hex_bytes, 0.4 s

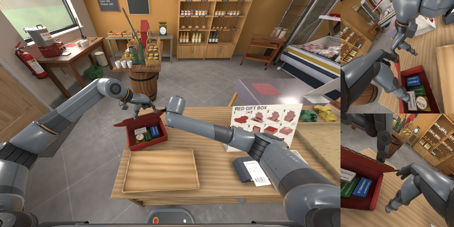R -11 518 473, -7 100 2, -7 -2 100, 93, tips 16 -8 123, 29 102 124, 6 101 124, -13 40 67. L -134 439 431, 2 100 0, -79 2 -61, 68, tips 17 13 122, 28 -100 125, 6 -44 75, -13 -40 66. Base. Head 0 46. Camera 1523, 0 72 70, 100 0 0

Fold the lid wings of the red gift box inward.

76F833713735A876B405F8008008008037E480D8008008008008008007978597738058027F64F880080080080181C807800800800800800800800800800800800
